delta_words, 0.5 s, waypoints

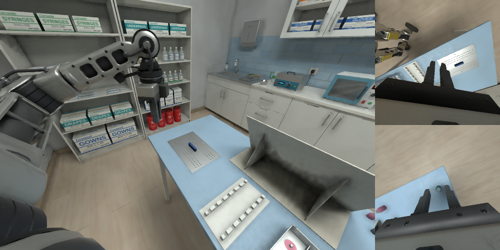R 762 480 17, 27 96 10, 36 0 -93, 36. L -103 213 370, 0 100 0, 12 0 99, 14. Base. Camera 534, 0 55 83, 100 0 0

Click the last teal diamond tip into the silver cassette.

R down 11 tipaway 0 L right 0
